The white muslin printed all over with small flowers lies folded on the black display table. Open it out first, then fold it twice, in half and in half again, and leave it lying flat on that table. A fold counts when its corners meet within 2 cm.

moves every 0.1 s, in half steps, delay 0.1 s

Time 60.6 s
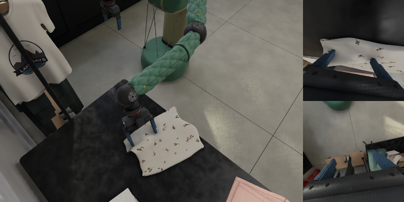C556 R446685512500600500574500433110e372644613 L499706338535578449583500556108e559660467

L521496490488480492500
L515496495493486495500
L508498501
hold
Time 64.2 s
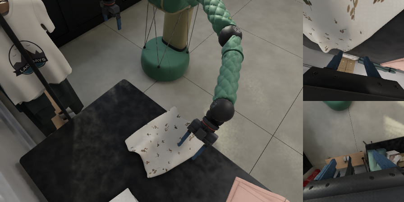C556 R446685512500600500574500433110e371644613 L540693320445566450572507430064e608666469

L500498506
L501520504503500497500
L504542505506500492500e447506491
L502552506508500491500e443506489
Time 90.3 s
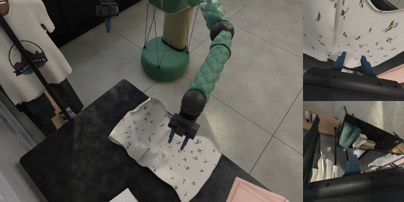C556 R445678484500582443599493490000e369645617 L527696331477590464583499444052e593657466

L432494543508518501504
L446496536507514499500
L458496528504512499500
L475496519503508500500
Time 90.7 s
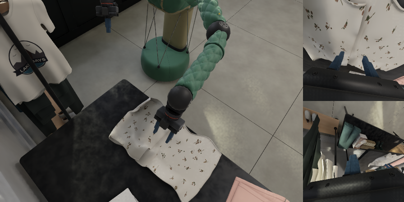C556 R445678484500582443599493490000e369645617 L514696339474592472576502435056e589658466

hold
hold
L501494504
L501498504
L501516504
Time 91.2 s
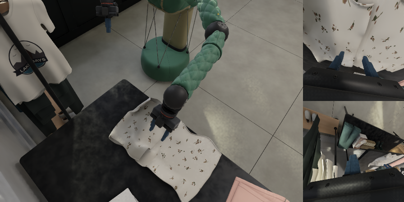C556 R445678484500582443599493490000e369645617 L511696340473593474574503433056e588658466

L500534503
L500542503
L500536506502500499500
L501526504
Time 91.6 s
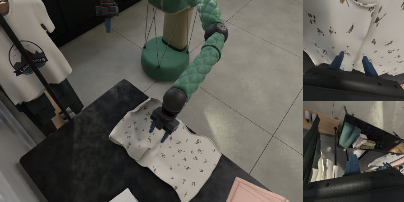C556 R445678484500582443599493490000e369645617 L511703340473593474574503433056e588662466

L500516506500498500489
L497508508
L494500511500500500478
L491496511
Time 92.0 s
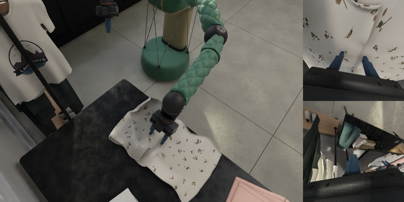C556 R445678484500582443599493490000e369645617 L511707340473593474575503433039e588663466

L491496511500500500490
L491496511500500500490
L491496511500500500490
L491496511500500500490e470500499
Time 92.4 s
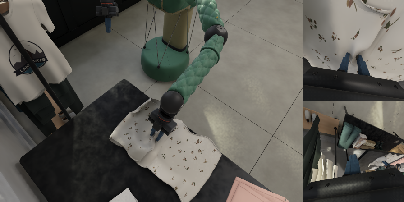C556 R445678484500582443599493490000e369645617 L509707342473593474574503433015e589664466

L492496512500500500493
L492496512500500500493
L492498512
hold
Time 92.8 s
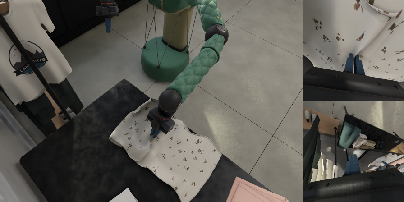C556 R445678484500582443599493490000e369645617 L507707344473593474574503433006e590663466

L498496504
hold
L500494503
hold
hold
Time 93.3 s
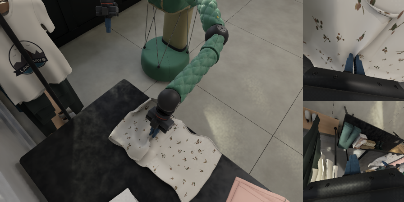C556 R445678484500582443599493490000e369645617 L507707344473593475574503433006e589663466

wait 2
L501496504
L502496506
hold
L503494503
hold
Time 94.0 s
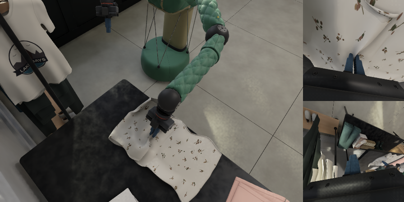C556 R445678484500582443599493490000e369645617 L507707344473593474574503433006e590663466

hold
hold
L498482504
L497466505
L495450510
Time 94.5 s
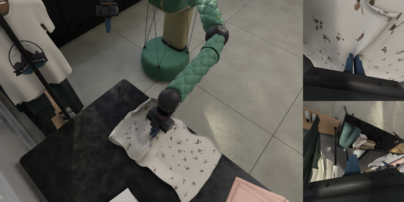C556 R445678484500582443599493490000e369645617 L507705344473593475574503433006e590662466

L492440512
L486428517
L477422522e468472496
L469420532e470470499
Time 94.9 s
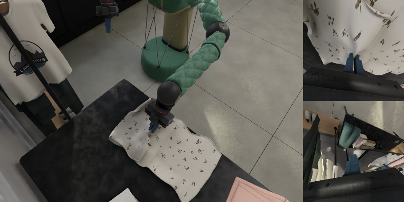C556 R445678484500582443599493490000e369645617 L505693346473593474574503433006e590657466

L462416538e470468499
L456424544
L450430546
L444442554
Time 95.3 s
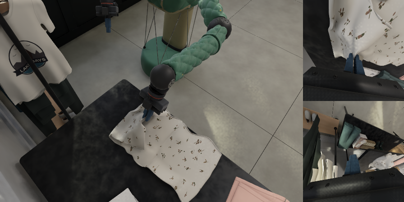C556 R445678484500582443599493490000e369645617 L497678353473593474575503433006e589651466

L445450553
L465468536
L486486515
hold
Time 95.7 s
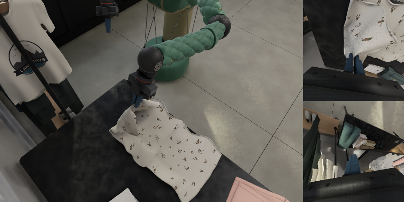C556 R445678484500582443599493490000e369645617 L488670361473593474575503433006e587649466

hold
L501496504
hold
hold
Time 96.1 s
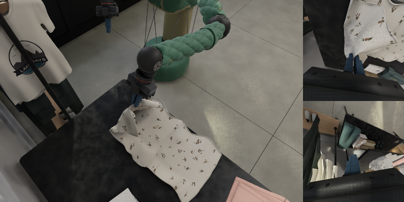C556 R445678484500582443599493490000e369645617 L488671361473593475574503433006e587649466

hold
hold
L500496503
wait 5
L491484513494502502500
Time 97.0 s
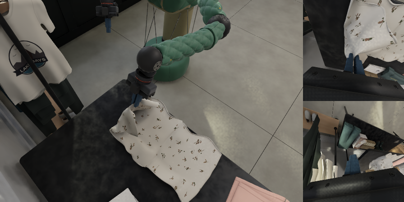C556 R445678484500582443599493490000e369645617 L488671361473593474574503433006e587649466

L481472524488504505500
L468460536484504506500
L457460545480506507500
L445470556474508507500
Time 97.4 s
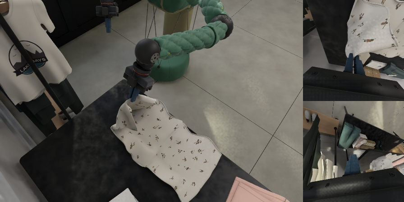C556 R445678484500582443599493490000e369645617 L482664367469589466572498431006e592649466

L442488558471510504500e508514501
L435506562472512501500e500518500
L436520561472512498500e493516498
L439534558473510497500
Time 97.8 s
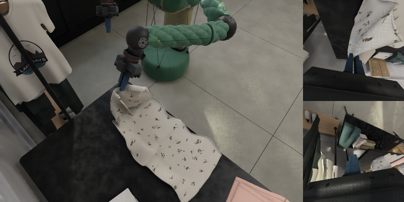C556 R445678484500582443599493490000e369645617 L469666379465580451567485427006e596652467

L444538554475510495500
L448554550480506489500
L451558545483502483500
L456564541486498481500
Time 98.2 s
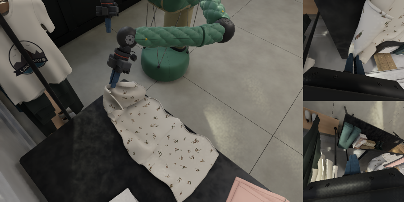C556 R445678484500582443599493490000e369645617 L458676388469574441562469428006e593655466

L460570537487496479500e444518496
L464574534489494478500e432516495
L469570532492492475500
L474568528496488477500
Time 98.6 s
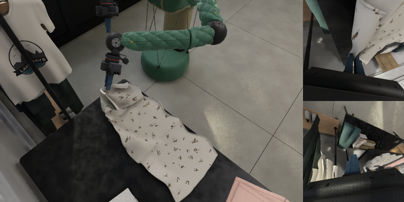C556 R445678484500582443599493490000e369645616 L451692395483573434559454434006e583658466

L477560522497486479500
L485550516500486482500
L488538513501490486500
L494518508
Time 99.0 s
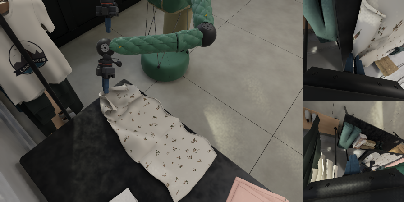C556 R445678484500582443599493490000e370645616 L447703398498574433558446439006e572661466

L498504504500498497500
hold
hold
hold
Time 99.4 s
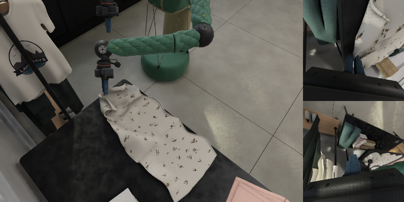C556 R445678484500582443599493490000e370645616 L447704398500575433558446439006e571661466

hold
hold
L501496502
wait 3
L500496503498500501538
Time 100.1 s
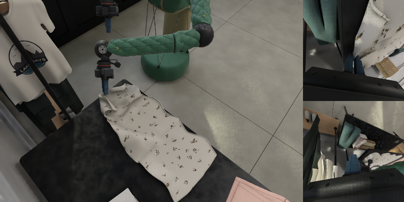C556 R445678484500582443599493490000e370645616 L447704398500575433558446439006e571661466

hold
hold
hold
hold
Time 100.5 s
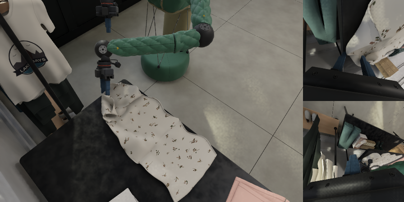C556 R445678484500582443599493490000e370645616 L447704398499574433558446439044e571661466

L498494504
L500494506
L500492506
L501490507
L499480520e482494500
